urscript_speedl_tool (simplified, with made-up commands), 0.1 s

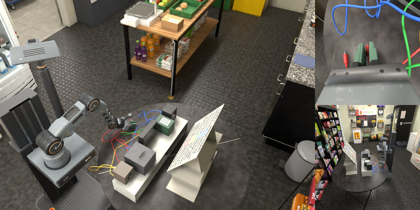R -163 1501 1258, 76 53 37, 44 0 -90, 12. Base. Camera 1535, 1 72 70, 100 -1 0

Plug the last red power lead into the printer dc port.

speedl(in_tool([0.108, 0.014, -0.070, -0.08, -0.01, 0.04]), a=5)
rq_move(254)
set_base([0.000, 0.000, 0.00])
